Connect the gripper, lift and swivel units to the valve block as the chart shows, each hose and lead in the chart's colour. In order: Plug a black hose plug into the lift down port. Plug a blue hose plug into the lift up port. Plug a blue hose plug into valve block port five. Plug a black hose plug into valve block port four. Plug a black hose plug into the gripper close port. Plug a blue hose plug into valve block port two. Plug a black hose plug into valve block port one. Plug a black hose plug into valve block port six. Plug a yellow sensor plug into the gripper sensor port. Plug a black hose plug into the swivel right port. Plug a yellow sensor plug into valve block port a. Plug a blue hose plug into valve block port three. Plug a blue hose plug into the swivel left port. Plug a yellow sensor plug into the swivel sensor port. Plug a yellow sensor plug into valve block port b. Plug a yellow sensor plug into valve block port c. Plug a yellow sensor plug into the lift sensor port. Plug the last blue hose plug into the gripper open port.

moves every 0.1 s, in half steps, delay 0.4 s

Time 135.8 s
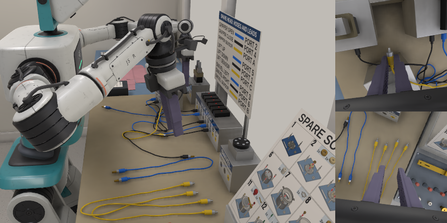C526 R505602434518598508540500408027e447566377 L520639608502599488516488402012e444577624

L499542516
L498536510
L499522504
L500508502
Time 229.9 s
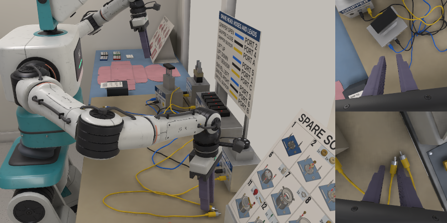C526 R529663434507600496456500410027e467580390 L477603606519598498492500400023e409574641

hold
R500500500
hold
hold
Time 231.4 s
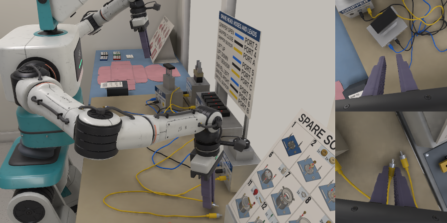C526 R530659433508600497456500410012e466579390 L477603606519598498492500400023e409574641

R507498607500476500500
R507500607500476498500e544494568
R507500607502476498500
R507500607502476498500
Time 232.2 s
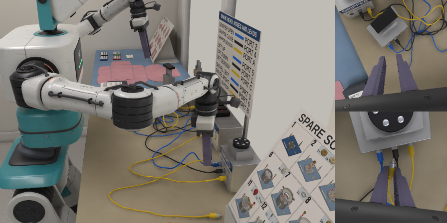C526 R532649471508600498483500401012e482575411 L477603606519598498492500400023e409574641

R506502598500478498500e510502585
R505510580500482498500e506508574
R505520558500488498500e502510551
R503530529502494498500
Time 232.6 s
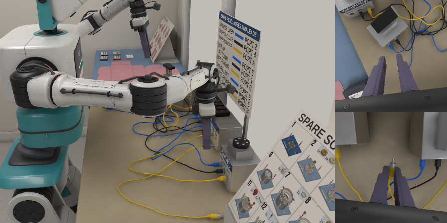C526 R533649494507600500502500400012e489576431 L477603606519598498492500400023e409574641

R500532510
R500520502
R500506500
hold
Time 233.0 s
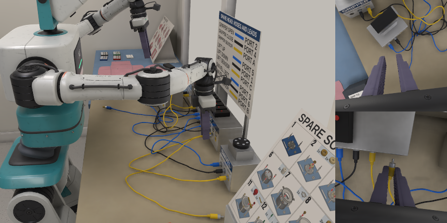C526 R535652512508600501515500401012e491577447 L477603606519598498492500400023e409574641

hold
R506500499498500500500
R512500500498498498500
R512500500
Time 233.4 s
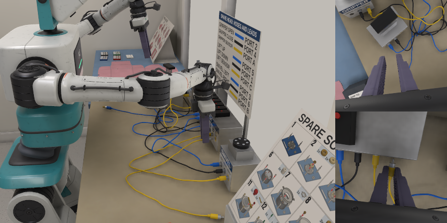C526 R535656513508600502516501401012e491580448 L477603606519598498492500400023e409574641

R508500501
R508500501
R510500502
hold
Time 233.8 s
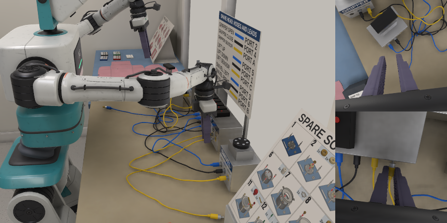C526 R536656513509600501517500401012e491580449 L477603606519598498492500400023e409574641

hold
hold
R510498500
R514500500501502496500
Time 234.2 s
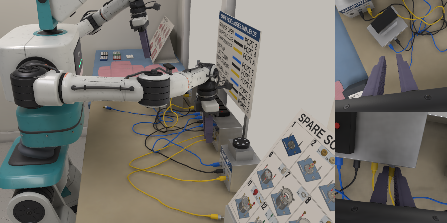C526 R538656514509600501517500401012e490580451 L477603606519598498492500400023e409574641

R516500501
R518500501
R522500502501500494500
R524500502
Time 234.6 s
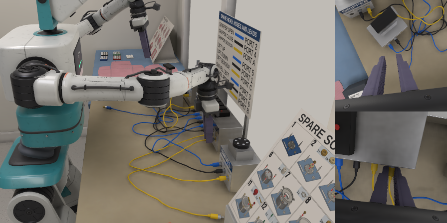C526 R538656514508600501517500401012e490580451 L477603606519598498492500400023e409574641

R522500502
R520500501
hold
R518500501
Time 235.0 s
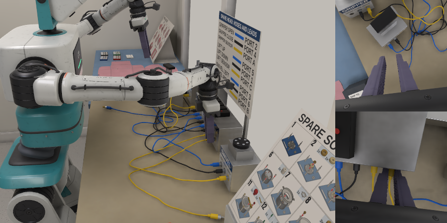C526 R539656514510600501517500401012e490580452 L477603606519598498492500400023e409574641

R512500500
R504500499501500496500
R498498498500500500500
R494498497500500502500
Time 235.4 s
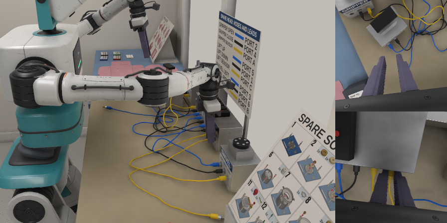C526 R540656514509600501517499401012e490581453 L477603606519598498492500400023e409574641

hold
R494498499
hold
hold
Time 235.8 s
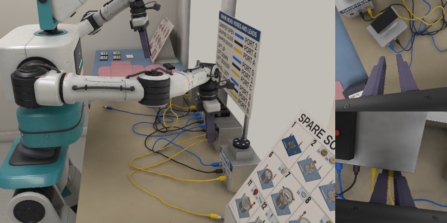C526 R540656514510600501517500401012e490580452 L477603606519598498492500400023e409574641

R498498500500500500500
hold
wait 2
R500500500
hold
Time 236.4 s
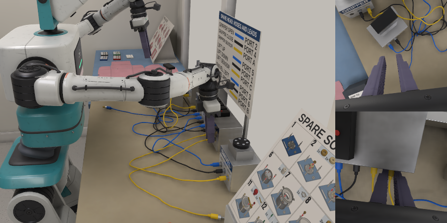C526 R540656514510600502517500401012e490580452 L477603606519598498492500400023e409574641

hold
hold
R500500500500500500511
hold
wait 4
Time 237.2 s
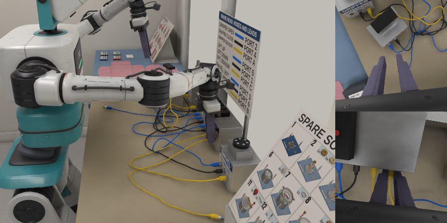C526 R540656514510600502517500401012e490581452 L477603606519598498492500400023e409574641

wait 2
R494476499500500502500
R487452492
R473446467500498500500
R459452439500496498500
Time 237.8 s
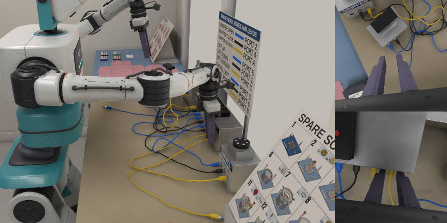C526 R540656514510600502517500401023e490581452 L477603606519598498492500400023e409574641

R458452420500494498500
R464448413500492498500e484468402
R466448411500492500500e474468400
R464448409500492500500
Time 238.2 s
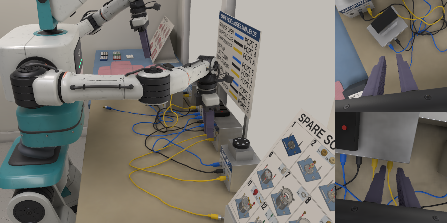C526 R536648511509600501518500402023e491577446 L477603606519598498492500400023e409574641

R464448409500492498500
R464448409500492498500
R464448409500492500500
R466448409500492500500
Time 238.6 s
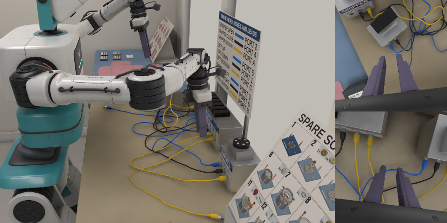C526 R528637493512599503523500403023e487570424 L477603606519598498492499400023e409574641

R466448409500492498500
R466448409500492498500e434488430
R466448409500492500500
R466448411500490500500
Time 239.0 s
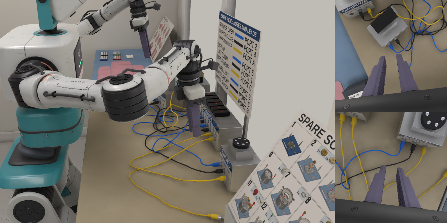C526 R521626473515599505529500404023e477567404 L477603606519598498492499400023e409574641

R466450413500492498500
R469454418498494498500
R476464435498494500500
R485474457500496500500
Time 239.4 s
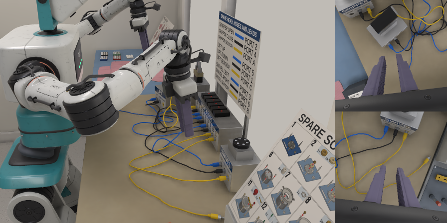C526 R513614454516598506534500406023e463565388 L477603606519598498492500400023e409574641

R491488478
hold
hold
hold
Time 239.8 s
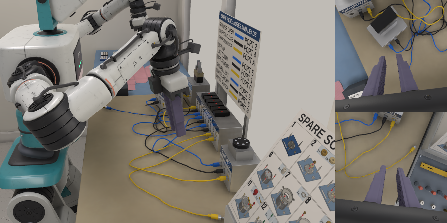C526 R507604437518598508539500408023e450567379 L477603606519598498492500400023e409574641

hold
B500500501
B499500510
B497500527
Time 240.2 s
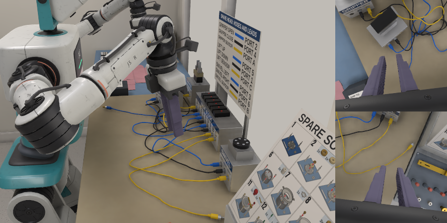C526 R506603434518598508540500408023e448568378 L477603606519598498492500400023e409574641

R502498502500498500500 L498500502 B495500545
L497500504 B495500556
B494500560
L500500500 B494499557
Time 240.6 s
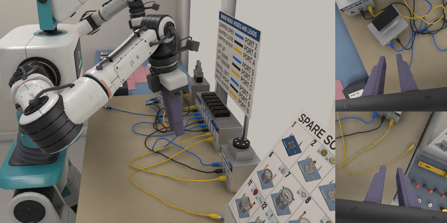C526 R507603436518598508542500409023e449568378 L475603607519598499494500400023e407574641

R500500500 B495499546
B497500530
R501502498 L503500499
L504500500
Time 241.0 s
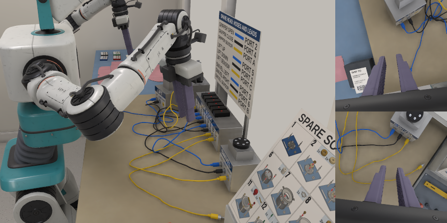C526 R515603457516598511557500418023e466567389 L453603620519598502511500401023e383574642

R499500497 L503500499
hold
hold
hold
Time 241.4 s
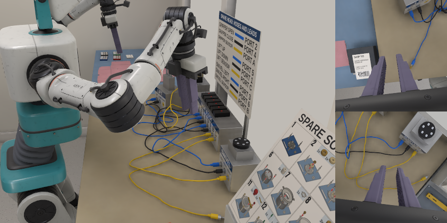C526 R516603466515598512563500422023e476567396 L444603624519598503518499402023e368574640

hold
R507514485500508500500
R511530470500518500500
R517546457499528502500
R520558446499534502504
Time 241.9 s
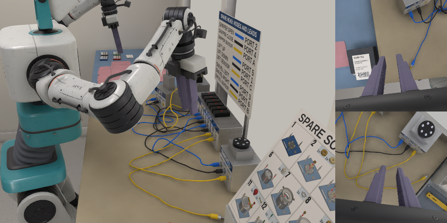C526 R516603465515598512563500422023e475568396 L444603624519598503518500402023e369574640

R523562440499536502500
R524562438500538500500
R524564438500538500500
R523564440499538502500
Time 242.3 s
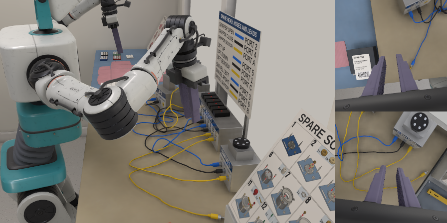C526 R519608460516598510553500415023e472570393 L444603624519598503518500402023e369574640

R523562440499538502500
R523562440500538500500
R524564438500538500500
R523564440499536502500
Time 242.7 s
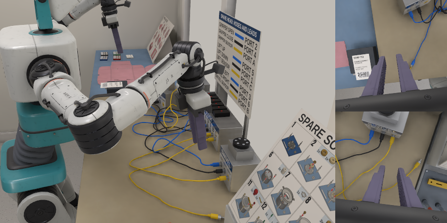C526 R524622446517598505527501404027e465575387 L444603624519598503518500402023e369574640

R520564447499532502500
R517562457500528500500
R512554468498520499500
R506542483498510499500
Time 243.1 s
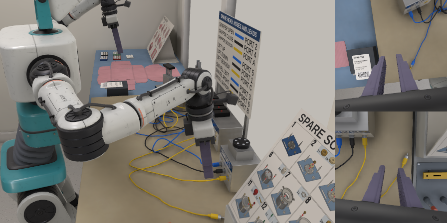C526 R530638431516599500494501400027e460577384 L444603624519598503518500402023e368574640

R502524495
R501506498501502498500
R500500500
hold
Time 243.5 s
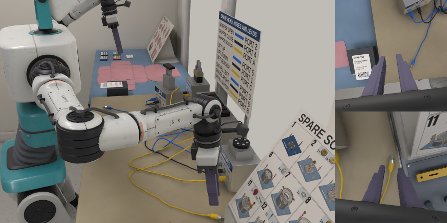C526 R533650423515599497477500403027e460578384 L444603624519598503518500402023e369574640

hold
hold
R500500500500500500493
hold
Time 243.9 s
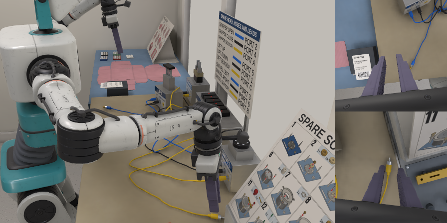C526 R533653422516599496475500403027e460578384 L444603624519598503518500402023e369574640

hold
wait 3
R499512502500496500500
R499536506500492500500
R499550508499492502500
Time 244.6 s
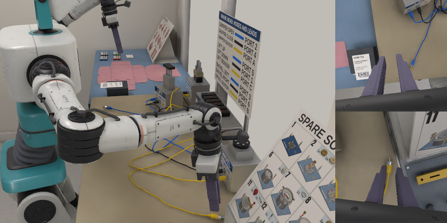C526 R533653422516599496475500403020e460578384 L444603624519598503518500402023e369574640

R500548504
R502532501500498500500
R500514500
hold
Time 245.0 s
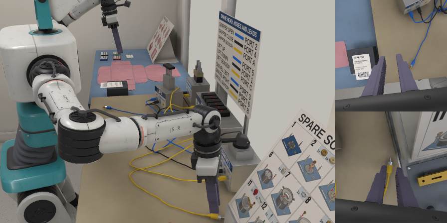C526 R533657423516599497478500402020e460578384 L444603624519598503518500402023e369574640

hold
R500500500501500498480
hold
hold
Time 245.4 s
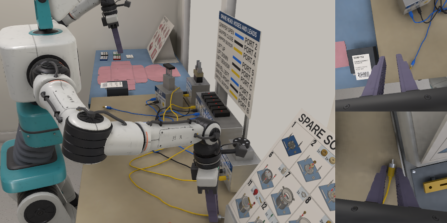C526 R533664423515599497480500402020e462579385 L444603624519598503518500402023e369574640

hold
hold
hold
hold
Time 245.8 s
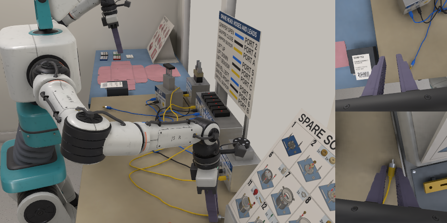C526 R533664424516599497480500402019e462579385 L444603624519598503518500402023e369574640

hold
R500478500
R498452504
R493436521
R487436543499498502500
R480456572502494501500
R472480595502490501500
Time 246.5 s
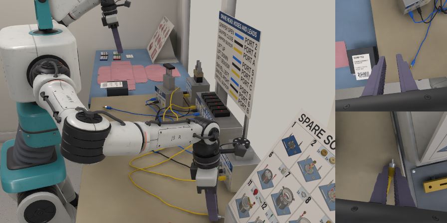C526 R533662424516599497480500402012e461579385 L444603624519598503518500402023e369574640

R470496605502488501500e543494526 Le501500498
R471500608504486502500e547492532
R471500608504486502500e551494538 Le499498497
R466502608504488502500e552496546
